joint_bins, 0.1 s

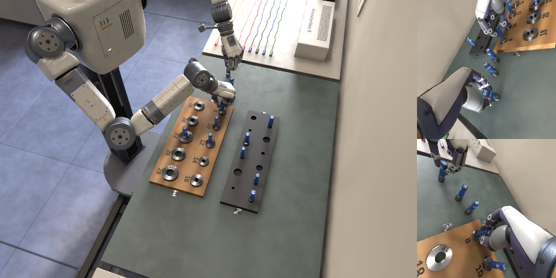R joints 43 2 -61 97 32 -77 12, 462 153 72, 2 -2 -100, 53 85 0, 10, tips 15 31 124, 24 55 125, 6 57 125, -10 43 56, -22 42 51. L joints 20 102 -60 132 41 -20 40, 353 352 62, 0 0 -100, -90 43 0, 13, tips 15 -31 124, 24 -59 125, 6 -58 125, -10 -40 66, -21 -39 60. Torso joints 780. Camera 921 -539 1009, -35 46 -82, 80 61 0

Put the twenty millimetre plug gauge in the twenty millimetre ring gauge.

128 128 128 128 128 128 128 77 128 122 128 129 135 128 128 135 128 128 126 130 128 127 130 128 128 128 128 128 128 128 0 128 128 128 128 128 128 128 129 128 128 128 128 128 128 128 128
